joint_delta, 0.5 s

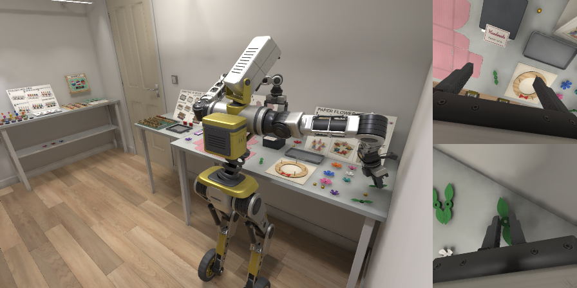R joints 24 102 -59 104 -119 44 -103, 333 -586 35, 27 -34 -90, -77 -63 0, 17. L joints 112 10 -98 80 112 -90 72, 449 -6 252, 0 0 -100, 6 -100 0, 110. Torso joints 395. Base. Camera -829 -557 672, 72 57 -40, 61 -79 -4

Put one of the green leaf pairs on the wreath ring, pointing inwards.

R519470564701413723734492 B500500500
